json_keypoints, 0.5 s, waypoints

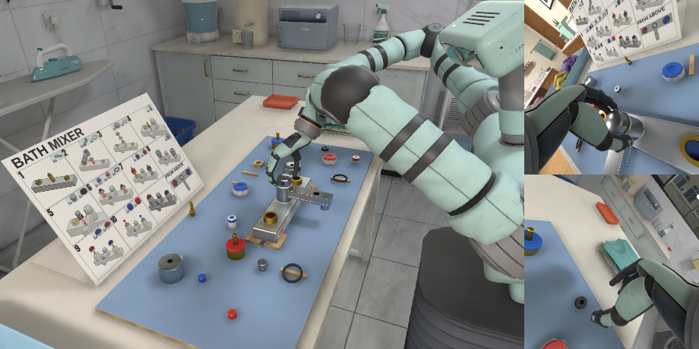R 541 -372 110, 0 0 -100, 31 -95 0, 33, tips 12 8 104, 12 70 106, 5 37 62. L 548 -5 112, 0 0 -100, -60 -80 0, 46, tips 13 -10 104, 20 -69 105, 5 -69 105. Base. Camera 265 759 587, 36 -79 -50, -92 -40 -3
{"right": {"points": [540.6, -372.2, 230.4, 532.7, -347.1, 110.4, 548.9, -397.0, 110.4], "thumb": [12.2, 8.5, 104.2], "index": [12.2, 70.5, 105.7], "middle": [5.4, 36.7, 62.1]}, "left": {"points": [548.4, -4.8, 232.4, 528.3, -31.5, 112.5, 568.2, 21.5, 112.3], "thumb": [12.8, -9.9, 104.2], "index": [20.2, -68.9, 105.5], "middle": [5.0, -68.9, 105.0]}, "base": [0.0, 0.0, 0.000]}

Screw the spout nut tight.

{"right": {"points": [540.2, -370.7, 231.0, 532.3, -345.7, 111.0, 549.0, -395.8, 111.0], "thumb": [12.3, 8.8, 104.1], "index": [12.3, 70.6, 105.7], "middle": [5.4, 36.8, 60.8]}, "left": {"points": [548.7, -5.0, 232.4, 531.3, -27.2, 112.5, 565.1, 17.3, 112.3], "thumb": [12.8, -14.9, 104.2], "index": [20.2, -63.9, 105.5], "middle": [5.0, -63.9, 105.0]}, "base": [0.1, 0.2, 0.000]}
